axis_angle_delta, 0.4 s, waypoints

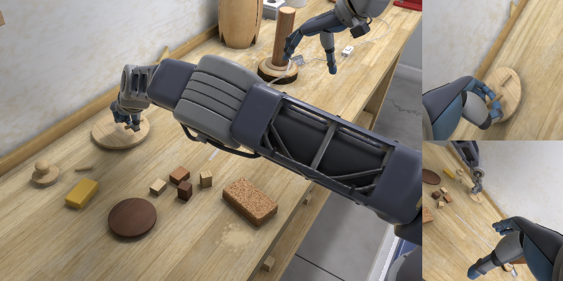R 559 -161 269, 0 0 -100, 100 0 0, 81, tips 13 -10 103, 18 89 104, 3 90 105, -11 90 102. L 917 19 46, -1 0 -100, -96 27 1, 0, tips 15 -29 90, 16 -47 92, 5 -37 53, -8 -36 47. Camera 336 538 667, 41 -63 -66, -83 -56 2

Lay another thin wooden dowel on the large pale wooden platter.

right position: 0.0 0.0 0.0
left position: 1.3 -0.4 -2.1; rotation: 0.04 -0.97 -0.23 0.4; gripper: 0.0; thumb: 0.1 -0.6 -0.2; index: 0.1 0.6 -0.3; middle: 0.0 0.0 0.1; ring: 0.0 0.0 0.0
